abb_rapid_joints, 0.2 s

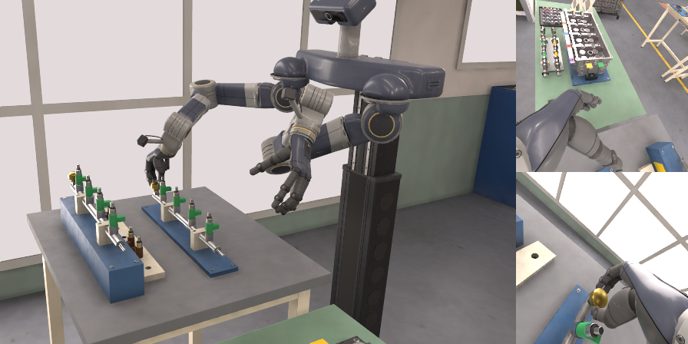R joints 47 84 -100 91 55 -104 129, 496 -328 97, 1 0 -100, 10 -100 0, 29, tips 14 25 124, 23 68 125, 5 69 125, -10 43 56, -22 42 51. L joints -46 67 56 124 -62 -97 49, 475 268 273, 66 -31 -68, -6 -93 36, 96, tips 15 12 123, 21 -106 124, 4 -106 125, -13 -107 122, -28 -104 102. Torso joints 639. Base. Camera 1065 1145 647, -52 -80 -31, -85 53 4
T_ROB_R: MoveAbsJ [46.5,84.2,-99.5,90.6,55.2,-104.0,128.5], vmax, fine, tool0;
T_ROB_R: g_MoveTo 28.7;
T_ROB_R: Set_thumb [14.2,24.8,124.4];
T_ROB_R: Set_index [23.2,68.4,125.3];
T_ROB_R: Set_middle [5.5,68.6,124.8];
T_ROB_R: Set_ring [-10.0,43.2,55.8];
T_ROB_R: Set_little [-21.8,42.0,51.2];
T_ROB_L: MoveAbsJ [-46.1,66.8,55.9,124.0,-61.8,-96.8,49.1], vmax, fine, tool0;
T_ROB_L: g_MoveTo 96.0;
T_ROB_L: Set_thumb [15.0,12.0,123.1];
T_ROB_L: Set_index [21.1,-105.7,124.2];
T_ROB_L: Set_middle [4.0,-106.3,125.3];
T_ROB_L: Set_ring [-12.6,-106.9,121.6];
T_ROB_L: Set_little [-28.1,-104.4,102.2];
Set_torso [639.3];
Set_base [0.0,0.0,0.0];

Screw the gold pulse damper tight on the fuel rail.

T_ROB_R: MoveAbsJ [38.2,88.9,-104.1,76.2,73.3,-108.5,148.6], vmax, fine, tool0;
T_ROB_R: g_MoveTo 13.5;
T_ROB_R: Set_thumb [17.4,42.4,120.2];
T_ROB_R: Set_index [22.9,61.5,124.0];
T_ROB_R: Set_middle [6.0,61.7,122.9];
T_ROB_R: Set_ring [-10.1,43.5,55.6];
T_ROB_R: Set_little [-21.1,41.2,51.9];
T_ROB_L: MoveAbsJ [-46.0,67.1,55.6,123.9,-62.1,-97.0,49.1], vmax, fine, tool0;
Set_torso [637.6];
Set_base [0.0,0.1,0.0];
